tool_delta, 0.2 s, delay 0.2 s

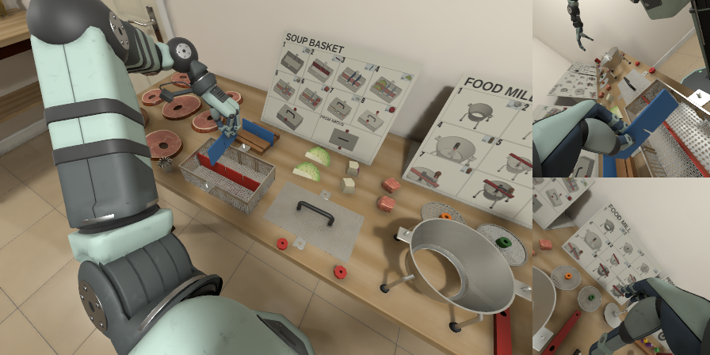R 501 288 104, 0 100 0, 61 0 79, 81, tips 13 -10 103, 18 89 104, 3 89 105, -11 90 102. L -102 400 458, 1 100 -6, -92 3 39, 0, tips 12 -31 105, 19 -41 105, 5 -42 105, -8 -36 47. Base. Head 38 52. Camera 546, 0 79 61, 100 0 0

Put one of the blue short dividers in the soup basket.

R500500500500500500500t500500500 L517499524500501517500t501486495i499502499m500506497r500500500 B500500500
